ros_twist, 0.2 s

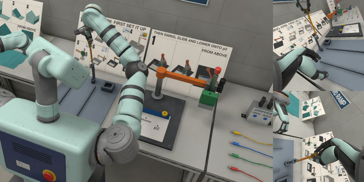R 576 117 1100, 9 -8 -99, 71 71 0, 4, tips 12 31 104, 19 52 106, 3 43 104. L 466 278 946, -26 -33 -91, -78 62 0, 44, tips 13 -11 104, 18 -68 106, 3 -68 105. Base. Camera -300 -385 1753, 69 20 -70, 33 -94 6

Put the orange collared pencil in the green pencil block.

right_twist: {linear: {x: -0.018, y: -0.032, z: 0.008}, angular: {x: 0.00, y: 0.00, z: 0.00}}
right_gripper: {position: 0.000}
right_thumb: {thumb_x: 0.000, thumb_y: 0.000, thumb_z: 0.000}
right_index: {index_x: 0.000, index_y: 0.000, index_z: 0.000}
right_middle: {middle_x: 0.000, middle_y: 0.000, middle_z: 0.000}
left_twist: {linear: {x: 0.000, y: 0.000, z: 0.000}, angular: {x: 0.00, y: 0.00, z: 0.00}}
left_gripper: {position: 0.045}
left_thumb: {thumb_x: 0.000, thumb_y: 0.000, thumb_z: 0.000}
left_index: {index_x: 0.000, index_y: 0.000, index_z: 0.000}
left_middle: {middle_x: 0.000, middle_y: 0.000, middle_z: 0.000}
cmd_vel: {linear: {x: 0.000, y: 0.000}, angular: {z: 0.00}}
